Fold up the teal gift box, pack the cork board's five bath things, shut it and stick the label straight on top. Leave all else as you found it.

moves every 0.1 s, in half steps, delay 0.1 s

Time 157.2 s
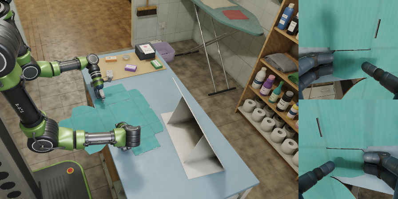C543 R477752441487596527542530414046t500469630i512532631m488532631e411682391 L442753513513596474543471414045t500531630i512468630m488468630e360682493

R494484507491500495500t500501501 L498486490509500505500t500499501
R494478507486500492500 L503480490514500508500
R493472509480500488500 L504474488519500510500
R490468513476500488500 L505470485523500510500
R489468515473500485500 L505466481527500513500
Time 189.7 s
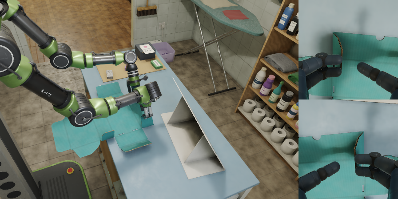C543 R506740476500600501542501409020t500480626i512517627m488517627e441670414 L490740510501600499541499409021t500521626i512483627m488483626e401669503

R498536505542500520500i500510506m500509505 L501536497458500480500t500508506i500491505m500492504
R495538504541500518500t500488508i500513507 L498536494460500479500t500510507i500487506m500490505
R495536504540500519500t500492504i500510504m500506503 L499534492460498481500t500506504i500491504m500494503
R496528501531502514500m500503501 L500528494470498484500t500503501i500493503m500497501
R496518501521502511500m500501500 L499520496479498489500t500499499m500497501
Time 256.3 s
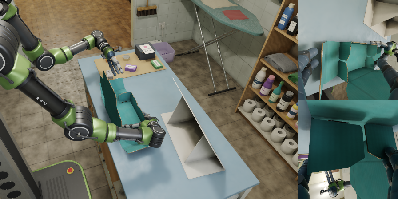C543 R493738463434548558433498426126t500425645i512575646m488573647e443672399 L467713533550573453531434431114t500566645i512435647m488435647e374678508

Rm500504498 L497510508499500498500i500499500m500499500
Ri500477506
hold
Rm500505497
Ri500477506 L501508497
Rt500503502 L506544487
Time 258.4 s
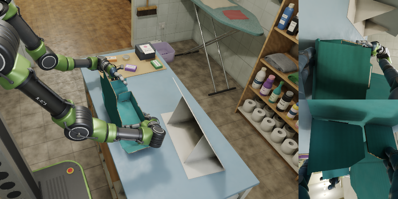C543 R494738462434548558433499426126t500426645i512575646m488574647e443672399 L475726514563542435519410460119t500568645i512433646m488430645e379677509

Rt500502501 L503492490474488482500m500506502
hold
Ri500472507 L502498495m500507502
Lm500508503
Lm500509503
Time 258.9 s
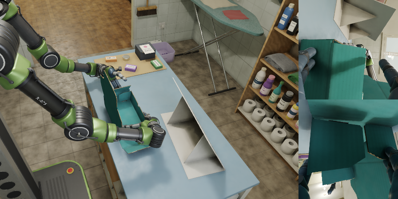C543 R494738462434548558433499426126t500425645i512575646m488574646e444672399 L476723513571523434511403477120t500568645i512433646m488429645e380676510

hold
Ri500471507 L500508496497498499500t500492500i500509500m500513501
Rm500506498 L499520496497496497500t500496501i500504501m500505502
L497532497496492495500t500487502i500510502m500512503
Rt500502502i500470507 L495538498496490495500t500474501i500520502m500523503
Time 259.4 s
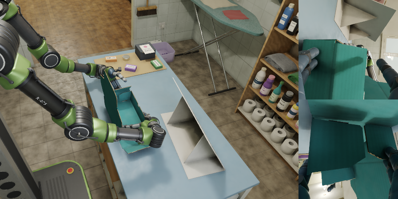C543 R493738462434548558433498426126t500425645i512575646m488573647e444672399 L475725514573522435510403478109t500562646i512438647m488433646e382676511

L495540498499488496500t500473501i500521502m500525503
L496540495499488496500t500469497i500525500m500530501
L497540493499490498500t500479495i500519497m500526498
Rt500503501m500507497 L497534493499492498500t500471489i500528492m500535493e566456554
L498522490t500472487i500530490m500536490e563456551
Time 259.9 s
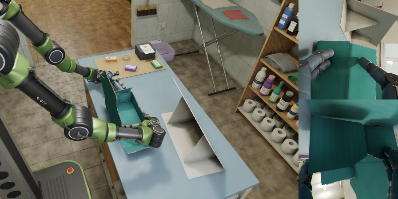C543 R493738463435548558433498426126t500424646i512573647m488574647e443672399 L475733515578520441509403479043t500525644i512468647m488462647e386673515

Rt500503501 Lt500510502i500498500m500504500e544468534
Rm500506496 L501504491501502502500t500521507m500492503e501500497
Rt500503500 L502500493507506508500t500524508i500483505m500482506e454536458
L502498489514508509500t500513503m500485504
L504494488518508512500t500507502m500493502
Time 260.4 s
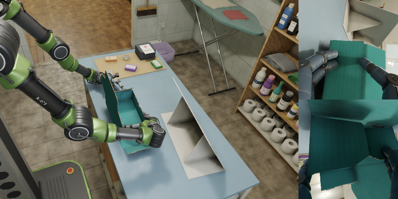C543 R494738462434548558433498426126t500426646i512573647m488575646e443672399 L475735515578522441511403477041t500529645i512471646m488471647e391670519

R494510500i500473506m500504498 L504494488520508512500m500499500
Rt500502501 L505498485520508514500t500504501m500503499
Rm500503499 L504500483523510515500t500502501
Rm500502500 L508498476533516524500
Rm500501500 L509496468546522536500t500500501
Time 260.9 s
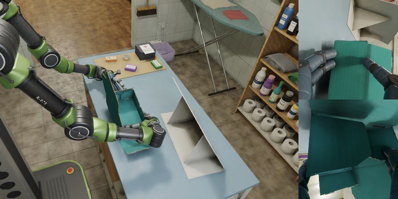C543 R494738463434548558433499425126t500425645i512573647m488577645e444672399 L475733515573535441516408465048t500535646i512470646m488468647e380676510

Ri500473507m500499501 L513496467554526545500t500500501
Rm500494503 L514498469558524548500
Ri500494501m500486507 L512500476558516544500
Ri500504499m500481509 L510504477560508537500
Rt500502501i500514497m500478510 L506506478562504532500t500507501
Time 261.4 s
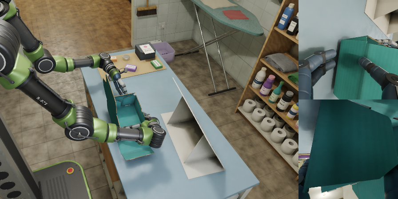C543 R494738462434548558433499425126t500426645i512548653m488589639e444672399 L477734510548573452532434431042t500528645i512470646m488469647e376679504

Ri500522495m500477510 L505508481563502529500
Rt500501501i500520495m500495502 L505508485563500529500t500504500
Rt500499500i500514496m500503499 L504512488560498528500t500500499
Rt500498499m500506498 L505514490558498527500t500498499
L503514492554500524500t500500499i500497500m500498500
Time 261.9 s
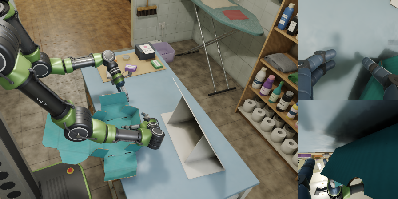C543 R493739462436548559433503425126t500427646i512572648m488570648e443672399 L478737507530595490540478411048t500535646i512470646m488469647e374680497

Ri500501499 L503512492544500519500
L503510490534500515500
R496498501500496500500
R493498503500492500500 L499502496510500505500t500497500i500503500m500503500
L498502501510500505500t500495500i500505500m500505500
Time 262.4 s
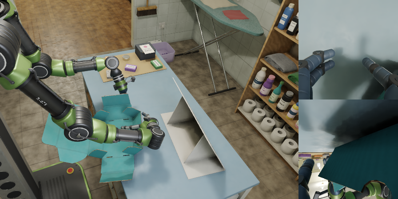C543 R493739463435548559434503425126t500425645i512573647m488573647e443672399 L479739506519597516541506409050t500535645i512467646m488467647e376680494

L497504503516500507500t500492500i500508500m500508500
R496500501500498500500 L496506506517500506500t500496500i500501500m500502500
L494506511511500502500t500489497i500508498m500508498
L491504514502502495500t500495500i500505500m500506500
L489502515492502490500t500489500i500511500m500512500
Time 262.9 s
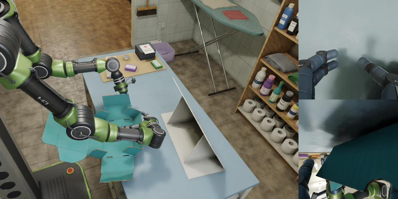C543 R493739463433548557436503423126t500425645i512574647m488573647e445671399 L478740508516596524541516410033t500525644i512474646m488475646e377679493

L488502518483500485500t500492502i500510501m500510501
L489502517478500483500t500497501i500504501m500504501
L492502512483500485500t500496500i500504500m500505500
L496500506t500495500i500505500m500505500
R497498499 Lm500506500
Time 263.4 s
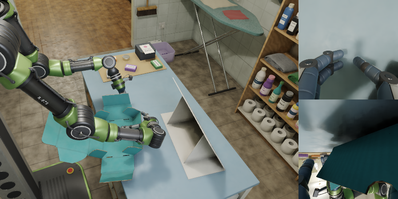C543 R492739463433548557436503423126t500425645i512574647m488573647e445671399 L477741510525596513541502409016t500517646i512484647m488485647e373680494

Lt500495500i500505500m500506500
Lt500495500i500505500m500506500
Lt500495500i500505500m500506500
Lt500495500i500505500m500505500
Lt500495500i500505500
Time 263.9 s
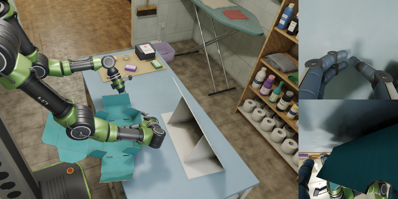C543 R492739463433548557436503423126t500425645i512574647m488573647e445671399 L477741510526596513541501409000t500509646i512491647m488493647e372680494

Lt500494497i500505498m500506497
Lt500485492i500512495m500512494
Lt500478487i500518491m500519490
Lt500473481i500522487m500523486
Lm500522487
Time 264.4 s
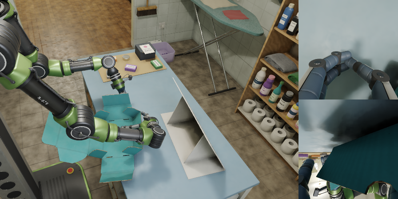C543 R492739463433548557436503423126t500425645i512574647m488573647e445671399 L477741510526596513541501409000t500502643i512498645m488498645e372680494

Lt500477483
Lt500479486i500518490
hold
L496498500
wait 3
L489456500502504499500t500480486m500518489
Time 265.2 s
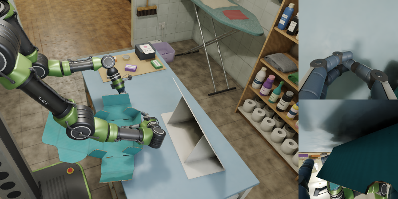C543 R492739463433548557436503423126t500425645i512574647m488573647e445671399 L477741510526596513541501409000t500498641i512500644m488501644e372680494

L481414501504510500500t500486491i500512493m500513493
L471380498511524500500t500502499i500498499m500498499
L465376488517536500500t500510504i500492502m500491502
L462386463522544500500t500519504i500484502m500482502
L462400435523548499500t500512504i500492502m500490502
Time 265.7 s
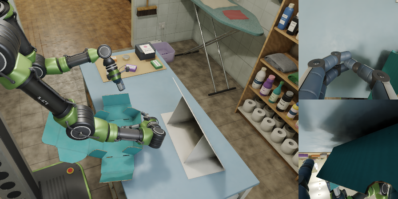C543 R492739463433548557436503423126t500425645i512574647m488573647e445671399 L472723510529594515528507404000t500501641i512496644m488497644e369681494

L467424405523550499500t500517503i500486502m500485502
L470450385523550499500t500505501i500495501m500495501
L473474371524550501500t500511500i500489500m500489500
L476492368523548499500t500504500i500496500m500497500
L481512370522548500500t500510500i500490500m500490500
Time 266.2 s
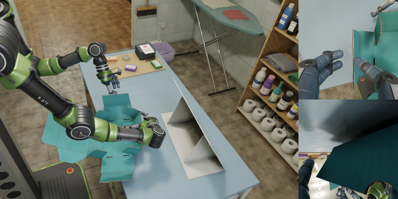C543 R492739463433548557436503423126t500425645i512574647m488573647e445671399 L466710489536591520494524403022t500520645i512481647m488481647e365682490

L487532374522548500500t500503500i500496500m500496500
L492548376522550500500t500509500i500491500m500491500
L497560383518548502500
L500582418503534518500
L504602460486518540500m500497500
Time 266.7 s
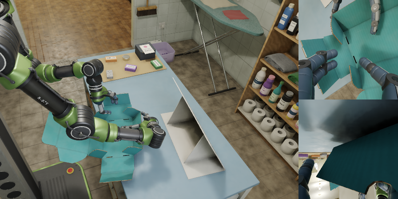C543 R492739463433548557436503423126t500425645i512574647m488573647e445671399 L464718464543588521462538416042t500530645i512471647m488471647e364682487

L509616494474506555500
L511618506469502559500
L507604508474500553500
L501588504478500543500
L496566501486500529500
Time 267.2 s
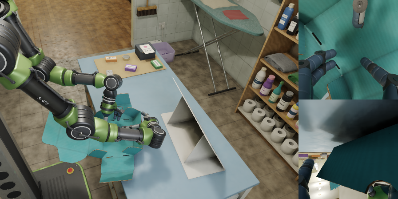C543 R493739463433548557436503423126t500425645i512574647m488573647e445671399 L465742461509599505449509414045t500532645i512470647m488470647e382678485

L496548501
L496536501
L498528501
hold
R501498497
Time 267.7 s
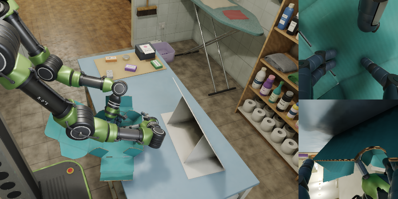C543 R492739463433548557436503423126t500425645i512574647m488573647e444671399 L465750461499600500449500414045t500532645i512470646m488470646e390675485

R518488480 Li500499501
R537476458
R552452437
R557430426 Li500498501
R550406425 Lt500499501
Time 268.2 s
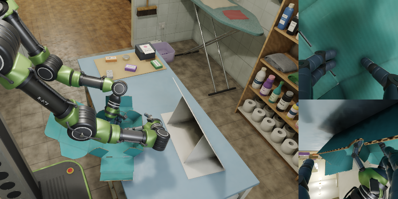C543 R498735456434548557436503423126t500425645i512574647m488573647e447670398 L465750461499600500449500414045t500532645i512471646m488470646e391675485

R540394431 Lm500499501
R522418453
R510454477 Li500498502
hold
Li500498502
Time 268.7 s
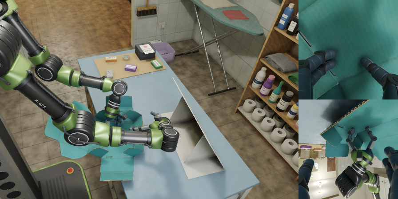C543 R504719445434549557436503423126t500425645i512574646m488573647e447671393 L465750461499600500449500414044t500531645i512470646m488469646e391675485

hold
Lm500499501
Li500497501
hold
R501500502 Lm500499501
Li500496501
hold
R500500500
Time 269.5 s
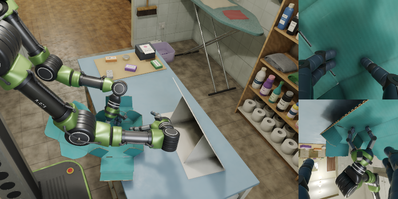C543 R504719445433548557436503423126t500425645i512574646m488573647e447670393 L465750461499600500449500414044t500531646i512470646m488470647e391675485

hold
hold
R480480493497486475500 L496512501
R459460484494474451500t500505500i500495500m500497499 L498508505
R439452475490464431500t500506500m500496499 L502508523500494500500
R427458466490460425500t500509500i500491500m500492500 L507508545500486500500i500495502
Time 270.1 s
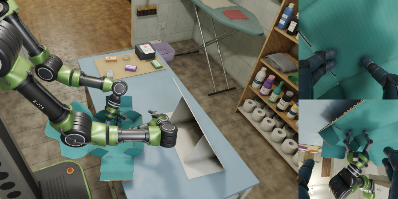C543 R501716443438560550444511418126t500428645i512571647m488571647e443673393 L465750461499600500449500414044t500532646i512470646m488470647e391675485

R421474462489458423500t500512500i500488500m500488500 L510508565500480500500
R419486463490458425500t500505501i500497501m500496501 L511508573500480500500m500497501
R417496464490458425500t500516502i500489502m500488502 L511508577502480499500m500496501
R417500464490458425500t500505500i500495500m500495500 L511508577502480499500
R417502464490458425500t500509499i500491499m500490499 L510506575502478499500t500498499i500492501m500495501
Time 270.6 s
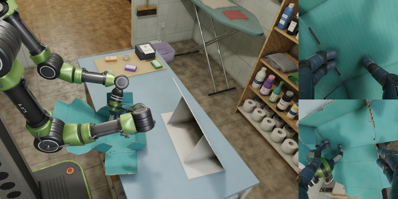C543 R486712435469591529481524405100t500442647i512559648m488559648e418681391 L468750473500600500460499408043t500532646i512472647m488472647e391675489

R418504466490460425500t500507499i500493499m500492499 L510508575500478500500i500492501m500494501
R417508475490460425500t500510499i500491499m500490499 L509508574500478500500i500492501
R416516483490460425500t500511500i500489500m500489500 L511506573501478502500t500501500i500492501
R421524507490458425500t500511500i500489500m500489500 L511506573501478502500m500493501
R429530528491460426500t500512500i500488500m500488500 L512506568501480502500i500492501m500493501
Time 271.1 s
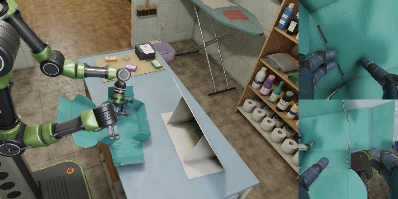C543 R470714429515597519521515403073t500455646i512546647m488545647e386681386 L472750487500600500474500403043t500531645i512470647m488471647e393674494

R442534549493468443500t500505500i500489500m500489500 L506508549500486500500m500493501
R455534554495480461500t500505500i500495500m500495500
R471526541t500503500i500495500m500496500 L500506511
Rt500510498i500494499m500495499
R495504509t500502500i500498500m500498500
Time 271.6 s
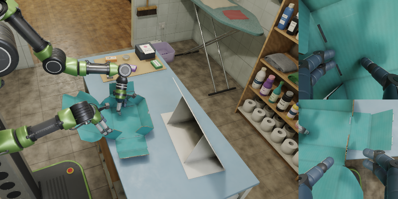C543 R461721438543588519540500408053t500465646i512535647m488534647e368674371 L473750495500600500482500402046t500531645i512468646m488469647e394673497

Ri500499500 Li500496502
hold
hold
R487502499500506500500 L497478503i500496501m500495501
R475502497498512501500 L498446505501498497500i500497501
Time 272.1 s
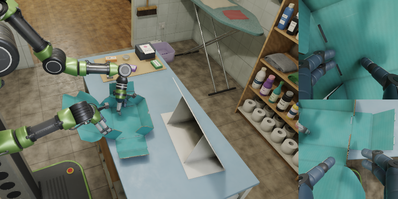C543 R460721439543588519540500408049t500467646i512532647m488533647e368674370 L473750495500600500482500402046t500532645i512468647m488469647e394673497

R464502495498516501500 L498408505503492481500i500499500
R461500494498518501500 L492382501505482464500i500504499m500502499
R458500493501518502500 L466378494505476459500m500504499
R457498495501518502500t500501500i500499500m500499500 L440386489503474463500m500504499
R458500497501518502500t500505499i500496499m500496499 L410414490499474470500m500503500
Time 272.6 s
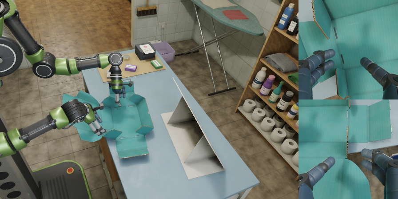C543 R454721438544589513529500404049t500467646i512532647m488533647e366671362 L472730495517598503492505400047t500532645i512468647m488467647e381678494

R463500499500516500500t500501500i500499500m500499500 L390442494497474471500i500501500
R474502499500512500500i500499500m500499500 L376472497498474473500
Rt500499500 L368490498498474473500
L367500501498474473500
L374502502499474475500
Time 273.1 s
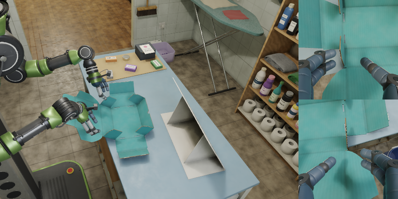C543 R448721438544589509520500402046t500468645i512531647m488531647e367668353 L449721495536593506511503401045t500532645i512469647m488469647e349682487

L409502503499482481500
hold
hold
hold
hold
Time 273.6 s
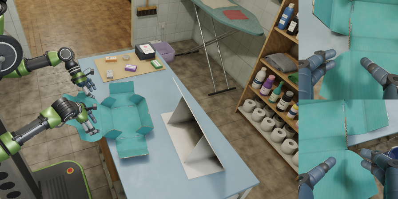C543 R448721437545589509520500402046t500468645i512531647m488531647e367668353 L435721495544589509521500402045t500532645i512469647m488469647e326677479

hold
hold
hold
R497498499
hold
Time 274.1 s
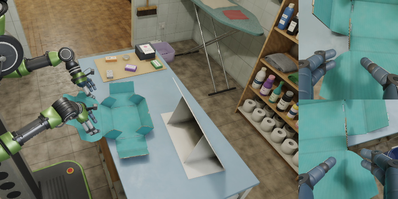C543 R448721437544589509520500402046t500468645i512531647m488531647e367668353 L435721495544589509520500402045t500532645i512469647m488469647e326677479

hold
hold
B501499500
B509497500
B523494500
B535492500
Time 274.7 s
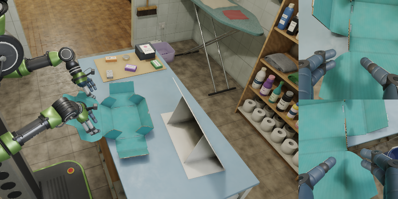C543 R449721437545589509520500402046t500468645i512531647m488531647e368668353 L436721496545589509520500402045t500532645i512469647m488469647e327677479

B537491500
B529493500
B515497500
hold
hold
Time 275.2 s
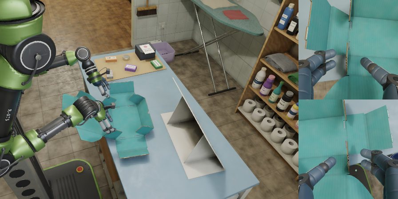C543 R466722441543590509520500402046t500468645i512531647m488531647e383668356 L454722499543590509521500402045t500532645i512469647m488469647e342677482

hold
hold
hold
hold
hold
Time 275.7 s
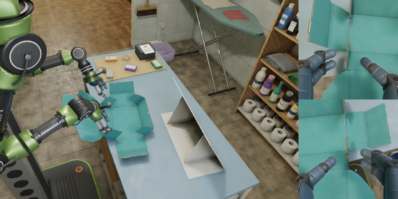C543 R463721440545589509520500402046t500468645i512531647m488531647e382668356 L450721499544589509520500402045t500532645i512469647m488469647e341677482

hold
hold
hold
hold
hold
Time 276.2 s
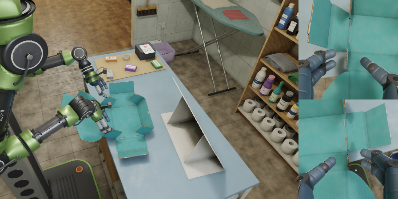C543 R463721440545589509520500402046t500468645i512531647m488531647e383668356 L450721498544589509520500402045t500532645i512469647m488469647e341677482

R508522503501498502500 L506522500500498500500
R514544508501496502500t500504500i500496500m500496500 L510542498500496500500t500496500i500504500m500504500
R521562509t500507499i500494499m500494499 L519562499t500492499i500506499m500506499
R527566509t500503500i500497500m500497500 L525568503t500497500i500503500m500503500
R531566507t500504500i500495500m500495500 L529568508t500495500i500505500m500505500
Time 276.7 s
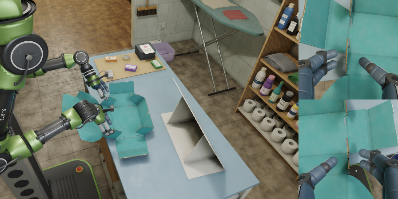C543 R465728442544589510522500402038t500472645i512527646m488527646e383669359 L453728498544589510522500402037t500527645i512473646m488473646e342677483

R531562507t500504501 L530562510t500494499i500506499m500506499
R521544505i500496500m500496500 L520542507t500498500i500503500m500503500
Rt500504500i500495500m500495500 Lt500496500i500505500m500505500
Rt500505500 Lt500497501
Rt500505500i500496500m500496500 Li500504500m500504500
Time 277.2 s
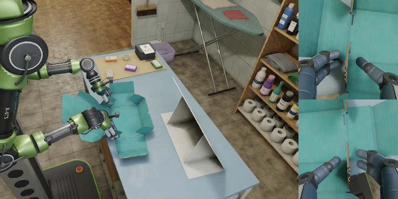C543 R470738443544589510522500402026t500478646i512521646m488522646e385672365 L457738500544589510522500402025t500522645i512479647m488479646e347679485

Rt500505500i500495500m500495500 L497500499t500496500i500505500m500505500
Rt500505500 Lt500495500i500505500m500505500
R500500500t500505500i500496500m500496500 Lt500495500i500505500
Rt500505500i500495500m500495500 Lt500495500i500505500m500505500
Rt500505500 Lt500495500i500505500m500505500
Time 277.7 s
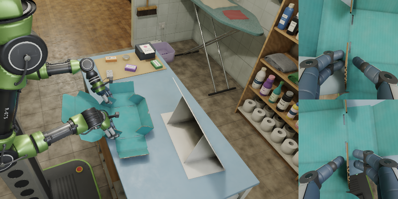C543 R470738442544589510522500402015t500485646i512516646m488517646e385672365 L457738500544589510522500402014t500516645i512485646m488485646e347679485

Rt500505500i500495500m500495500 Lt500495500i500505500m500505500
Rt500505500i500495500m500495500 Lt500495500i500505500m500505500
Rt500505500i500495500m500495500 Lt500495500i500505500m500505500
Rt500505500i500495500m500495500 Lt500495500i500505500m500505500
R503500501t500501500i500499500m500495500 Lt500498500i500503500m500505500
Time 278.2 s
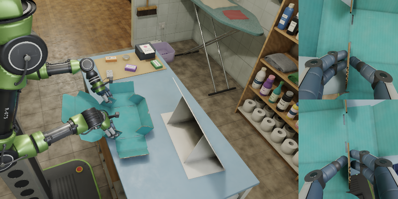C543 R470738442544589510522500402002t500491646i512510647m488510647e385672365 L457738500544589510522500402001t500509646i512491647m488491647e347679485

R514498508500492500500m500495500 L499500503500492500500t500491496i500507497m500507497
R529500512500484500500t500509496i500493497m500495498 L496500506501484502500t500480488i500516492m500515492
R540500519500478500500t500521489i500484493m500487493 L496500506500478500500t500470479i500524486m500523486
R544500524500476500500t500531480i500476487m500479487 L496498506500476500500t500471480
R544500524500476500500t500530479i500475486m500477486 L496498506500476500500t500472481i500524486m500523487
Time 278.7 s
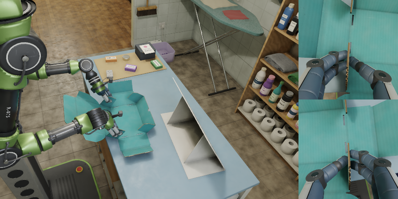C543 R475738445543589514530500405000t500493645i512509647m488507646e386674369 L457738500542589514531500405000t500506644i512492646m488493646e346678485

R543500526498476505500t500529480m500477487 L500498506497478503500t500472482
R543502526489484526500 L514500509488484524500
R543504528477490550500t500528481 L533504513476492548500
R548510529465498570500 L548508518468496571500
R551516527460500580500 L554514522461500582500
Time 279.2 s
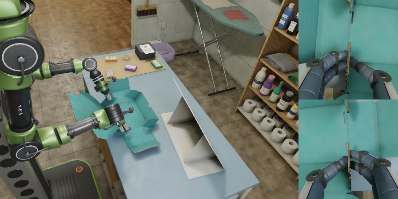C543 R483739450526596512542500409000t500495644i512508646m488507646e399680381 L459739502526596512542500409000t500506644i512493646m488493646e351680487

R551520525457500583500 L553520525460500584500
R545522521462500577500 L546522523462500577500
R534520517472500556500 L535520518472500556500
R523518510485502532500 L522518513
R514518508 L512518508
